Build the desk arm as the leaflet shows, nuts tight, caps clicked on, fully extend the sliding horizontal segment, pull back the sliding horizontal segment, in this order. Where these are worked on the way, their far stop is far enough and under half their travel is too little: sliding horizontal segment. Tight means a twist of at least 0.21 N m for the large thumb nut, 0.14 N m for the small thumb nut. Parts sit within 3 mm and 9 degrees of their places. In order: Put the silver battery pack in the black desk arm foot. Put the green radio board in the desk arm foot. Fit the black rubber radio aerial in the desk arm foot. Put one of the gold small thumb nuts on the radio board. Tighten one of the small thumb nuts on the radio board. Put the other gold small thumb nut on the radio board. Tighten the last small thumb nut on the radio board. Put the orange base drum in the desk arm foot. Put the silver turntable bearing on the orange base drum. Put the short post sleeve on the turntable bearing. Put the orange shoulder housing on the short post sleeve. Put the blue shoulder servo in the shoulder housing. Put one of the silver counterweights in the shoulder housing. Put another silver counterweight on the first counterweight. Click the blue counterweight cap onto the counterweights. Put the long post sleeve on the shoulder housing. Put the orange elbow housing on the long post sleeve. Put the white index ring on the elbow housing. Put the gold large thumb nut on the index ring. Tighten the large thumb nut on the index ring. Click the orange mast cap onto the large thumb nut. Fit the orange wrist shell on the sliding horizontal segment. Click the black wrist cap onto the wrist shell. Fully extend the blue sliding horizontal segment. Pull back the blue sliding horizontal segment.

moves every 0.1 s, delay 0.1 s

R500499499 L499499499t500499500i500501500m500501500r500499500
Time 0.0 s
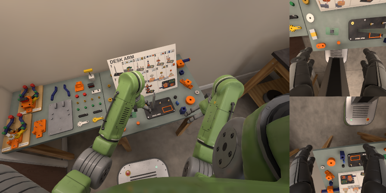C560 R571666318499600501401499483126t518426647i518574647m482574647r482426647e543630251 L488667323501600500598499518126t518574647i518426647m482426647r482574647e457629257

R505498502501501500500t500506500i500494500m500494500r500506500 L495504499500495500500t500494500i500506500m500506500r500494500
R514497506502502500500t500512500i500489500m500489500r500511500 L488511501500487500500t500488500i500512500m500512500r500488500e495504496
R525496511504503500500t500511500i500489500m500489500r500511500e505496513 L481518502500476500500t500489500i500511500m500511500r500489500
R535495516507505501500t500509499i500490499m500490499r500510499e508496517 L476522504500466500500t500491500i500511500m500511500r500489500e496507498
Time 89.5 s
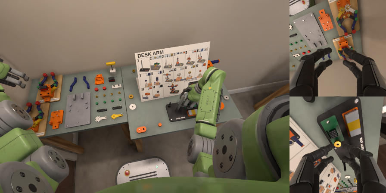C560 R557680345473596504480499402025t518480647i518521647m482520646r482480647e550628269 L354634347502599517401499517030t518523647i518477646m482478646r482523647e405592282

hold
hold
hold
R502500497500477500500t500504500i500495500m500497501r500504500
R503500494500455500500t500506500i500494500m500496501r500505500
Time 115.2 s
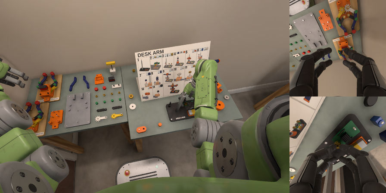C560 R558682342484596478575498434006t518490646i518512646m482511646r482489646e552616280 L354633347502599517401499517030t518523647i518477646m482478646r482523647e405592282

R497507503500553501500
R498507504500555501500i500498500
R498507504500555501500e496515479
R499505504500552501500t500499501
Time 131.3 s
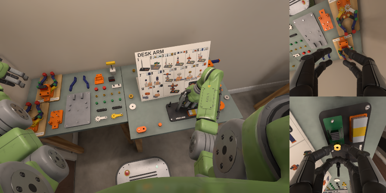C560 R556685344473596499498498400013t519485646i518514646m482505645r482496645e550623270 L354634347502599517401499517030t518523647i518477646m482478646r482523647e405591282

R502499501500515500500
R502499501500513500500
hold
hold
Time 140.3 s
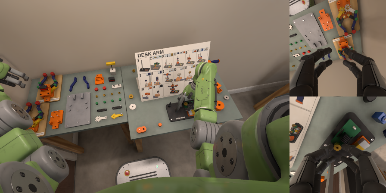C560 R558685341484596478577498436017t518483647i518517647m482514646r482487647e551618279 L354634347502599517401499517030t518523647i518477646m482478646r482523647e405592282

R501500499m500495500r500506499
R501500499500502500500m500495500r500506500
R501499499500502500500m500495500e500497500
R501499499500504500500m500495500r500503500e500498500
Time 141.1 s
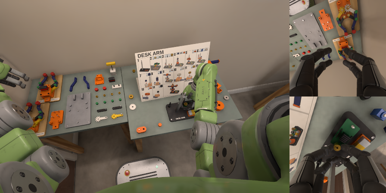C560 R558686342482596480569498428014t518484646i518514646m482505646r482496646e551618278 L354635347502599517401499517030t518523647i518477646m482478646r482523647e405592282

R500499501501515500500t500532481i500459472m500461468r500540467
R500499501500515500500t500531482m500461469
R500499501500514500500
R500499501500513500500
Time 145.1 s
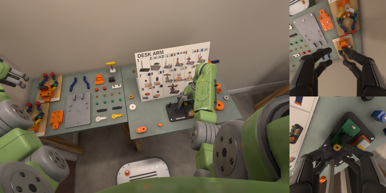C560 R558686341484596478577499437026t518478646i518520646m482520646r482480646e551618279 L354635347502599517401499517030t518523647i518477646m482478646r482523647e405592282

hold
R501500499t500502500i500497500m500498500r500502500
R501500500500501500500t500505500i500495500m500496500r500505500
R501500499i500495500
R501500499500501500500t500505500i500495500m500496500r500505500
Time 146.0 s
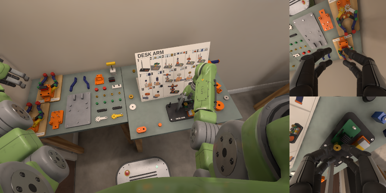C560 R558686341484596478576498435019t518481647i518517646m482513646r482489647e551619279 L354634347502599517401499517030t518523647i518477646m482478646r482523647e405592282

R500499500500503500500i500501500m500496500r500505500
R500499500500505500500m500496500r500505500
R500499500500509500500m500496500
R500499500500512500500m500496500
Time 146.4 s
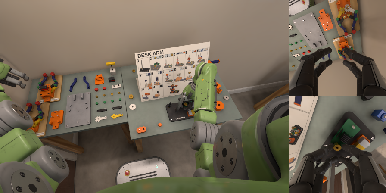C560 R558686342483596479572498431020t518481647i518518646m482509646r482494647e551619278 L354634347502599517401499517030t518523647i518477646m482478646r482523647e405592282

R500500499500514500500t500501500m500499500
R500500499500515500500t500514495i500482493m500483491r500519490
R500500500501515501500t500526488i500466482m500467479r500534477
R500500500501514500500t500533481i500458472m500459467r500542465
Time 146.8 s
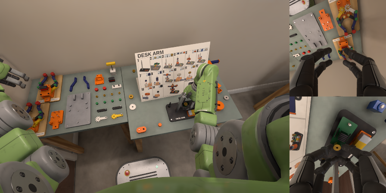C560 R557686342479596483557498418016t518483647i518515646m482507646r482496646e551621276 L354634347502599517401499517030t518523647i518477646m482478646r482523647e405592282

R500499500500513500500t500529483i500462475m500462471r500538469
R499499499500511500500t500525487i500468482m500467478r500533477
Rt500527486i500464479m500464475r500537473e500497500
R500499498500502500500t500530483i500461474m500461470r500540468
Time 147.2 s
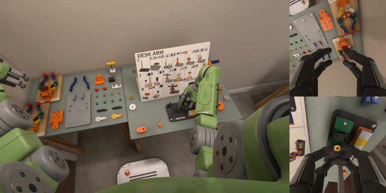C560 R557686342476596488542499409014t518485646i518514645m482506645r482497646e551622274 L354634347501599517401499517030t518523647i518477646m482478646r482523647e405592281

Rt500531481i500459472m500459468r500541466
hold
R500499498500501500500t500531482i500459473
R499499499500507500500
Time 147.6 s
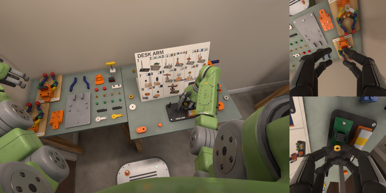C560 R557686342476596488541499409013t518485646i518514645m482506645r482497646e551622274 L354634347502599517401499517030t518523647i518477646m482478646r482523647e405592281

R499499500500513501500
R499499500500516501500
R499499500500516500500
R499499500500514500500
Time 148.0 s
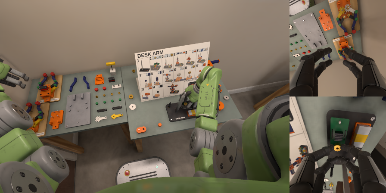C560 R557686343474596493523499403013t518485646i518514645m482506645r482497646e551624273 L354634347501599517401499517030t518523647i518477646m482478646r482523647e405592282

R499499500500512500500
R499499499500507500500
hold
hold
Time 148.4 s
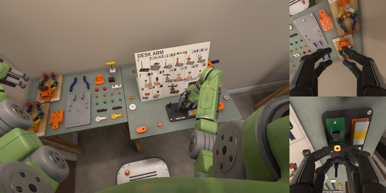C560 R557686344474596496512499401013t518485646i518514645m482506645r482497646e550625272 L354634347501599517401499517030t518523647i518477646m482478646r482523647e405592282

R499499499500507500500
R499499500500513500500
R499499500500516500500
R499499501500516501500
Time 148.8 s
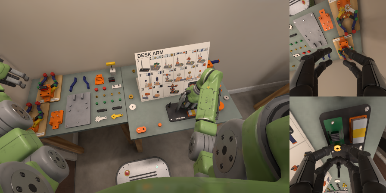C560 R557686344473596499497499400013t518485646i518514645m482506645r482497646e550626270 L354634347501599517401499517030t518523647i518477646m482478646r482523647e405592282

R499499501500514501500
R499500500500512500500
R499500500500507500500
R499500500500503500500
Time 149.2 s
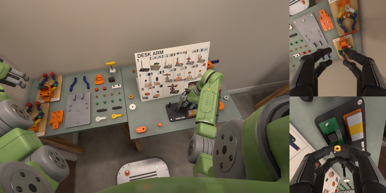C560 R557686345473596504481499402013t518485646i518514645m482506645r482497646e549627268 L354634347501599517401499517030t518523647i518477646m482478646r482523647e405592282

hold
hold
R500499499500499500500t500524488i500467481m500467478r500533477
R500499499500497500500t500508497i500488496m500488495r500513494
R500499499500495500500t500499500i500500501m500500501r500499500
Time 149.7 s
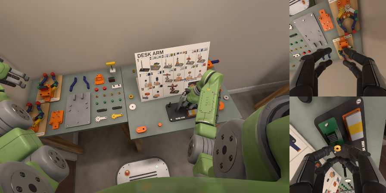C560 R557686345474596504481498402013t518485646i518514645m482506645r482497646e549627269 L354634347501599517401499517030t518523647i518477646m482478646r482523647e405592282

R500499498500491500500t500499500i500501500m500501500
R501500496500475500500t500499499i500501499m500501499r500499499
R501500494500458501500t500499499i500501499m500502499r500499499
R502500494500449501500t500496500i500505500m500506500r500494500
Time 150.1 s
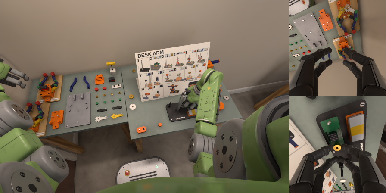C560 R557686344474596497506498400019t518482646i518516646m482509646r482494646e551625272 L354634347502599517401499517030t518523647i518477646m482478646r482523647e405592282

R502499494500449500500t500495500i500506500m500510500r500488500
R503499494500453500500t500496501i500504501m500509501r500488501
R503499496500461500500t500500501i500500501m500506501
R502500497500477500500t500502500m500503500
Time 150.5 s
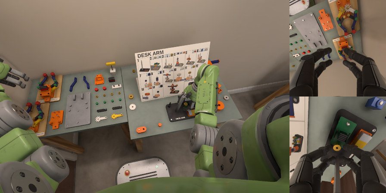C560 R558686341481596480568498427029t518477646i518522646m482518646r482483646e551620278 L354634347502599517401499517030t518523647i518477646m482478646r482523647e405592282

R502499499500491500500t500503500m500502500r500498500
Re500494501
hold
R500500499
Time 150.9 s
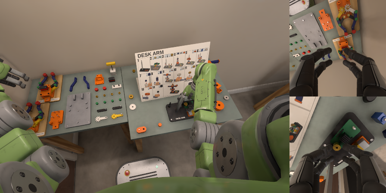C560 R558686341484596478578498437025t518480647i518520647m482520646r482480647e551618279 L354634347502599517401499517030t518523647i518477646m482478646r482523647e405592282

Rt500503500i500497500m500497500r500503500
Rt500505500i500495500m500495500r500505500
R501499500500501500500t500505500i500495500r500505500
Rt500499500i500495500m500495500r500505500
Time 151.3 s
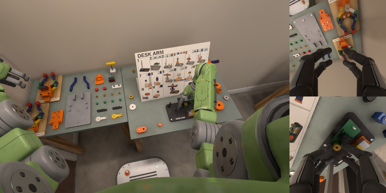C560 R558686341484596478577498437019t518482647i518517647m482517647r482483647e551618279 L354634347502599517401499517030t518523647i518477646m482478646r482523647e405592282

R502500499i500499500m500495500r500505500
R501500499501501500500m500495500r500505500
R501500499m500495500r500505500
R501500499500502500500m500495500r500505500
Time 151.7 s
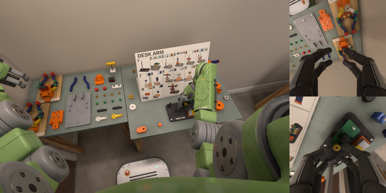C560 R558686341484596479576499436020t518480647i518516647m482511647r482489647e551618278 L354634347502599517401499517030t518523647i518477646m482478646r482523647e405592282

R501500499500502500500m500495500r500505500
R500500499500503500500t500502500i500499500m500497500r500503500
R500500500500505500500t500514495i500481492m500484491r500517491
R500499500500509500500t500526488i500466481m500469479r500532478
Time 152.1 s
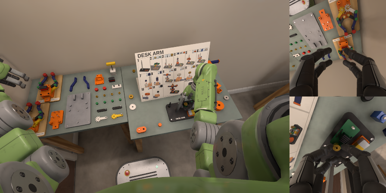C560 R558686341483596479574498433019t518481647i518515647m482507647r482493647e551619278 L354635347502599517401499517030t518523647i518477646m482478646r482523647e405592282

R500499500500513500500t500529484i500461475m500464473r500536472
R500499500500514500500t500529484i500460474m500464473r500536472
R500499501500514500500r500536473
R500499501500515500500t501532482i500458471m500461470r500539469
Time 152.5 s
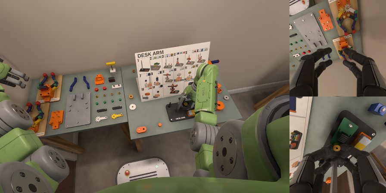C560 R558686342480596482561498421014t517483646i518513646m482505645r482496645e551620277 L354634347502599517401499517030t518523647i518477646m482478646r482523647e405592282

R500499501501515500500i500457470m500461469
R500499501501513500500
R500499500500510500500
R501499500500506500500
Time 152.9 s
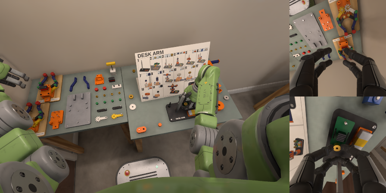C560 R557686343477596486545498411013t518484646i518513646m482505645r482496645e551622275 L354634347502599517401499517030t518523647i518477646m482478646r482523647e405592282

R501499500
hold
hold
R501499500500506500500e500498500 Le500501501
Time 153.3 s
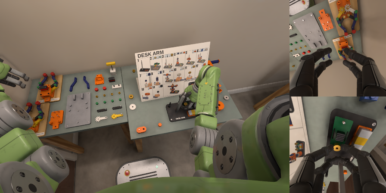C560 R557686343476596487542498409013t518484646i518513646m482505645r482496645e551622275 L354634347502599517401499517030t518523647i518477646m482478646r482523647e405592282

R501499501500511500500
R501499501500511500500
R501499501501509500500
R501499500501506500500
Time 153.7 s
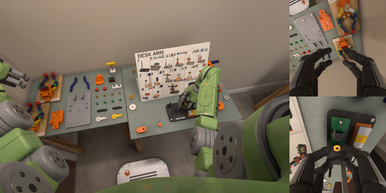C560 R557687343475596490529498404013t518484646i518513646m482505645r482496645e551623274 L354635347502599517401499517030t518523647i518477646m482478646r482523647e405593282

hold
hold
R501499500500504500500
R501499501500507500500
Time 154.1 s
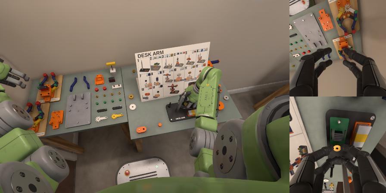C560 R557687343474596492525498403013t518484646i518513646m482505645r482496645e551623273 L354635347502599517401499517030t518523647i518477646m482478646r482523647e405593282

R501499500500506500500
hold
hold
R501499500500504500500
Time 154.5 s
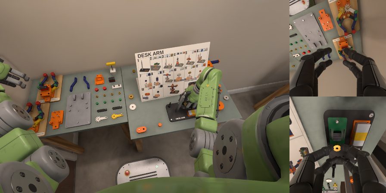C560 R557687343474596493521498402013t518484646i518513646m482505645r482496645e551624273 L354635347502599517401499517030t518523647i518477646m482478646r482523647e405593282

R501499501500508500500
hold
hold
hold
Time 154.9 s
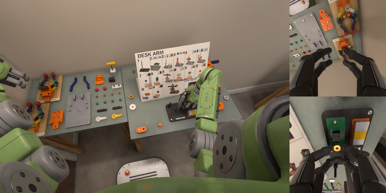C560 R557687344473596494514498401013t518484646i518513646m482505645r482496645e551624273 L354635347502599517401499517030t518523647i518477646m482478646r482523647e405593282

R501499500501504500500
R502499501501508500500
hold
R501498500500503500500
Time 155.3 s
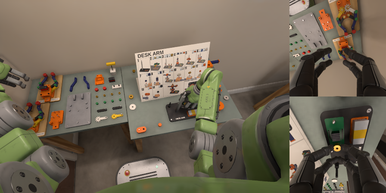C560 R557687344473596497507499400013t518484646i518513646m482505645r482496645e551625272 L354635347502599517401499517030t518523647i518477646m482478646r482523647e405593282

hold
R502499500
hold
R501499500500504499500
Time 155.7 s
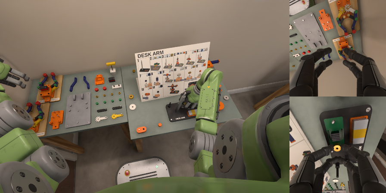C560 R557687344473596497506498400013t518484646i518513646m482505645r482496645e551625271 L354635347502599517401499517030t518523647i518477646m482478646r482523647e405593282

R501498501500507499500
R501498501500506500500
hold
R501498500501501500500
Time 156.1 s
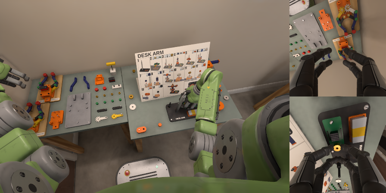C560 R557687344473596498500498400013t518484646i518513646m482505645r482496645e550625271 L354635347502599517401499517030t518523647i518477646m482478646r482523647e405593282

hold
hold
R502499500500504500500
R502498501500507500500
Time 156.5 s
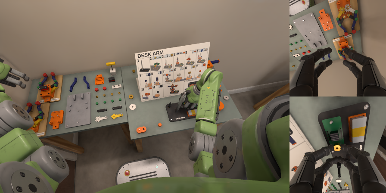C560 R557687344473596499498498400013t518484646i518513646m482505645r482496645e550625270 L354635347502599517401499517030t518523647i518477646m482478646r482523647e405593282

R502498500500506500500
hold
hold
Rt501524488i499465480m500468479r500532479
Rt500509497i500487495m500488494r500512494
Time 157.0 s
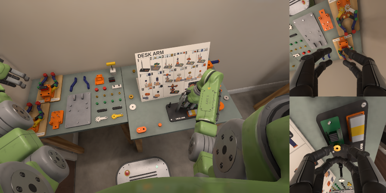C560 R557686344472596500493498400014t517484646i518514646m482505645r482495645e550626270 L354635347502599517401499517030t518523647i518477646m482478646r482523647e405593282

R501499500t500499500i500500501m500501500r500499500
R501499500t500499500i500501500
Rt500498499i500501499m500501499r500499499
Rt500498500i500501499m500501500r500499500
Rt500495500i500504499m500507500r500494500
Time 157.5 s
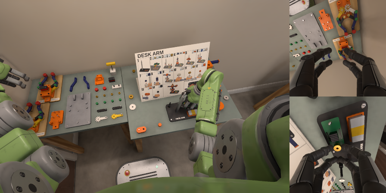C560 R557686345473596500493498400020t517481646i518517647m482508645r482493645e550626270 L354635347502599517401499517030t518523647i518477646m482478646r482523647e405593282

Rt501494501i500506500m500513501r500487501
Rt501497500m500512501r500487501
Rt501500500i500503500m500508501
Rt500502500i500501500m500504500
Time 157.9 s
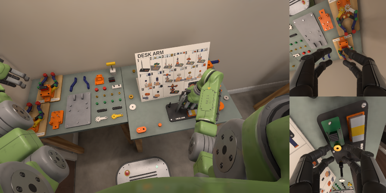C560 R557686345473596500493498400030t518477646i518522646m482520646r482480647e550626270 L354635347502599517401499517030t518523647i518477646m482478646r482523647e405593282

Rm500502500r500498500
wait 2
R501499499
R502497499
R510494500
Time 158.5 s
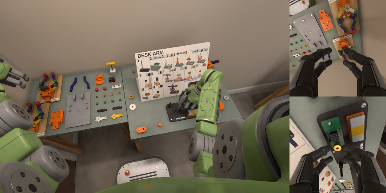C560 R557686345473596500493498400028t518478647i518522646m482522646r482478647e550626270 L354635347502599517401499517030t518523647i518477646m482478646r482523647e405593282

R517489502
R512480511
R500471520500500499500
R482466528500500498500
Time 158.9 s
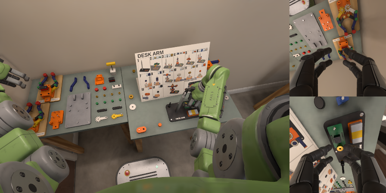C560 R561678349473596500493498400028t518478647i518522646m482522646r482478647e552623275 L354635347502599517401499517030t518523647i518477646m482478646r482523647e405593282

R470466530
R462468530500500498500
R459470526
R455474513501500498500
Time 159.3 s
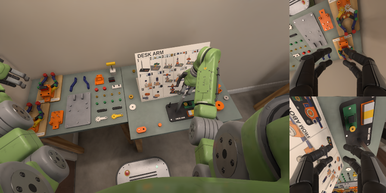C560 R546666361476597500493498400028t518478647i518522646m482522646r482478647e550618285 L354635347501599517401499517030t518523647i518477646m482478646r482523647e405593282

R451480497
R451488480500500499500
R454493469500500499500
R458496462500500499500
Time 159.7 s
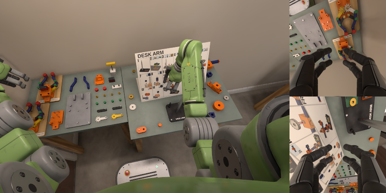C560 R527660356479598501492499400028t518478647i518522646m482522646r482478647e544618280 L354635347502599517401499517030t518523647i518477646m482478646r482523647e405593281

R460498460500500499500
R463502461499500499500
R467507465
R476514475499500500500
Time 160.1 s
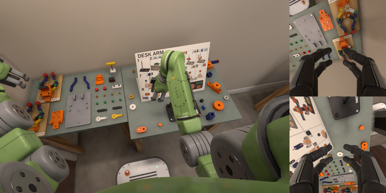C560 R511660341481598501492500400028t518478647i518522646m482522646r482478647e542621268 L354635347502599517401499517030t518523647i518477646m482478646r482523647e405593282

R486518486
R495513494
hold
R501500499
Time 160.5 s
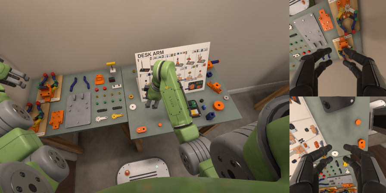C560 R507665337481598501492499400028t518478647i518522646m482522646r482478647e543624266 L354635347502599517401499517030t518523647i518477646m482478646r482523647e405593282

hold
hold
R502505499e500500500 L501504499e499505501
R502513499e500505500 L501512499e500511501
R501514499e500509500 L502514499e500513501
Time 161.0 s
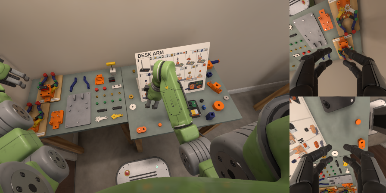C560 R507666337481598500492499400028t518478647i518522646m482522646r482478647e543624265 L354636347502599517401499517030t518523647i518477646m482478646r482523647e405594282

R501512499e499511501 L502511499e500511501
R501510499e499510501 L501508499e500510501
R501510499e499510502 L501509499e499510501
R501508499e499510502 L501508499e499509501
